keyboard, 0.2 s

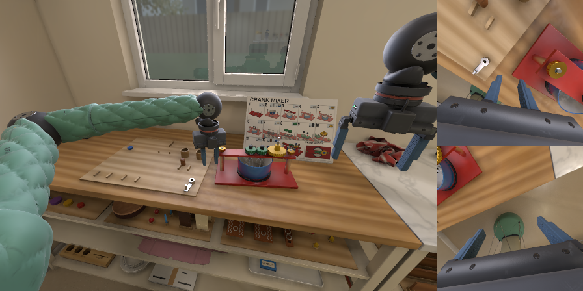R 321 201 314, 0 100 0, 93 0 -37, 110. L -32 359 541, 1 100 0, 96 -1 26, 34. Base. Camera 463, 0 48 88, 100 0 0

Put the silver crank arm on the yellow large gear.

R> a1 L> a35 f21 s7 e5
